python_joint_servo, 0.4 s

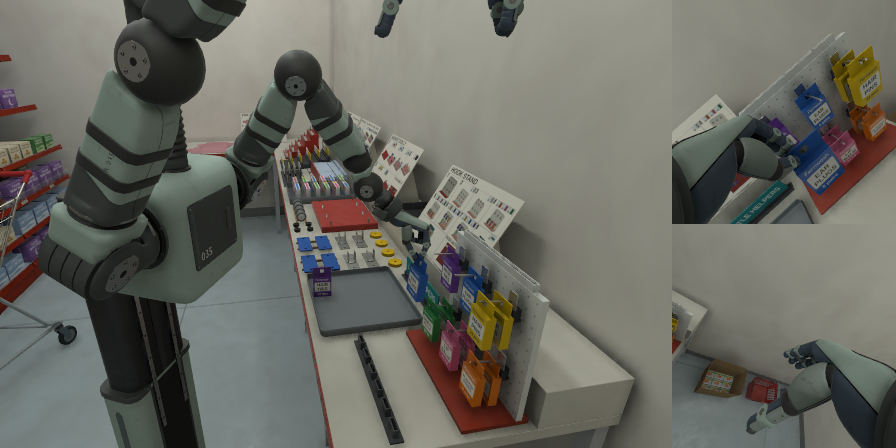R joints 154 -2 -1 24 29 -93 -27, 526 -213 1554, 0 0 -100, 100 0 0, 81, tips 13 -10 103, 18 89 104, 3 89 105, -11 90 102. L joints 148 -14 -24 130 -23 23 24, 497 253 1103, 18 -19 -97, -91 -39 -10, 0, tips 13 -32 104, 20 -45 106, 5 -42 106, -8 -36 49. Torso joints 840. Base. Camera 545 -596 1523, -26 89 -38, 96 28 0
right.servo_j([2.689, -0.043, -0.011, 0.418, 0.507, -1.631, -0.472])
right.gripper.move(0.081)
right.move_thumb(0.013, -0.010, 0.103)
right.move_index(0.018, 0.089, 0.104)
right.move_middle(0.003, 0.089, 0.105)
right.move_ring(-0.011, 0.090, 0.102)
left.servo_j([2.580, -0.244, -0.413, 2.264, -0.403, 0.397, 0.411])
left.gripper.move(0.000)
left.move_thumb(0.013, -0.032, 0.104)
left.move_index(0.020, -0.045, 0.106)
left.move_middle(0.005, -0.042, 0.106)
left.move_ring(-0.008, -0.036, 0.049)
torso.move(0.840)
base.move(0.000, 0.000, 0.000)

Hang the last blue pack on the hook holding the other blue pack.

right.servo_j([2.693, -0.044, -0.008, 0.427, 0.515, -1.625, -0.479])
left.servo_j([2.567, -0.258, -0.111, 2.062, 0.008, 0.224, 0.761])
left.move_thumb(0.013, -0.037, 0.103)
left.move_index(0.019, -0.043, 0.105)
left.move_middle(0.005, -0.039, 0.104)
left.move_ring(-0.008, -0.035, 0.049)
